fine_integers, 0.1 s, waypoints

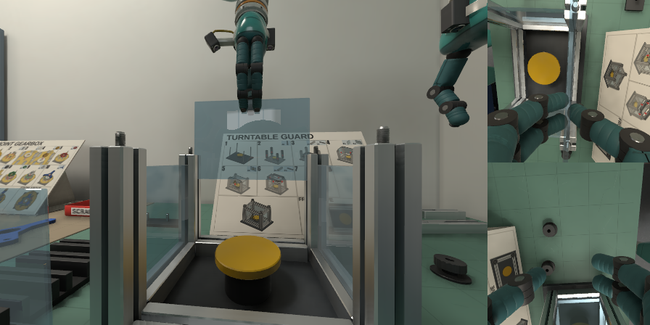R 420 -273 240, 0 -1 -100, -100 0 0, 43, tips 0 -30 145, 12 30 146, -12 30 147. L 477 25 275, -6 0 -100, 100 0 -6, 0, tips 0 8 145, 12 -8 146, -12 -8 146. Base. Head 6 0. Camera 191 9 173, 100 10 0, 10 -100 0
42024,-27326,24034,22160,-22150,33,4327,0,-3040,14504,1151,2961,14622,-1152,3034,14685,47718,2458,27523,-21929,-21879,564,0,0,760,14472,1152,-818,14588,-1152,-811,14610,0,0,0,974,18

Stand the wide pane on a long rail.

42028,-27258,24050,22329,-21987,27,4381,0,-3049,14500,1152,2971,14615,-1151,3043,14679,47655,2451,26870,-21934,-21883,573,90,0,-1540,13080,1151,1101,13653,-1151,1104,13580,-2,0,-6,848,55
